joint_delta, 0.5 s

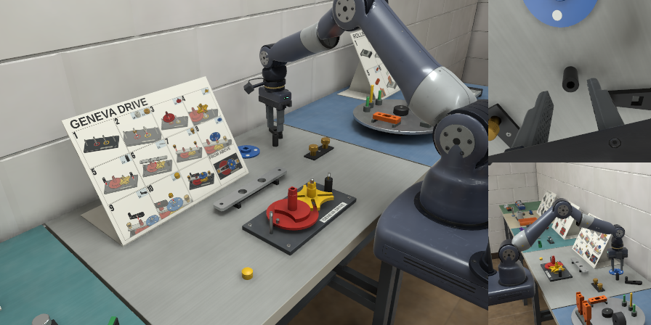R joints 10 59 53 0 68 -88, 648 -109 922, -1 -1 -100, 98 -22 -1, 40. Torso joints 532. Base. Camera -114 807 1406, 63 -63 -46, -72 -69 -4

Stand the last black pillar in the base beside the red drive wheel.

R500505501499490501500 B500500500
